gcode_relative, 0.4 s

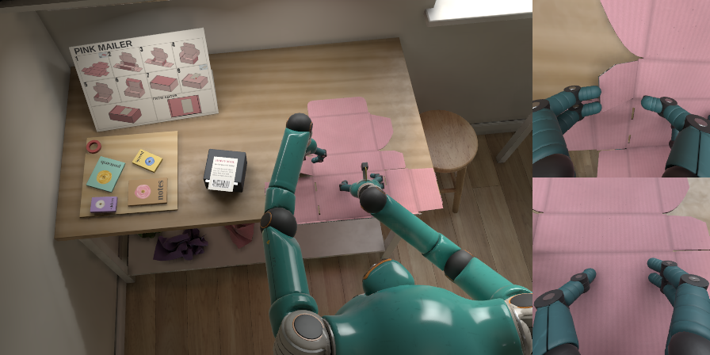R 537 -21 822, 61 -6 -79, 0 -100 7, 73, tips 0 -45 145, 12 44 147, -12 47 146. L 607 149 846, 1 -9 -100, 0 -100 9, 49, tips 0 34 129, 12 -32 130, -12 -33 130. Base. Camera -128 297 2286, 44 -2 -90, -9 -100 -3

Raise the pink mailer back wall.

T1 G91 G1 X0.0 Y0.0 Z0.0 A0.0 B0.0 C0.0 S72.0
T2 G91 G1 X-0.4 Y-7.3 Z7.3 A0.0 B0.0 C0.0 S31.9
T2 M100 (index) 0.0 1.1 -0.1
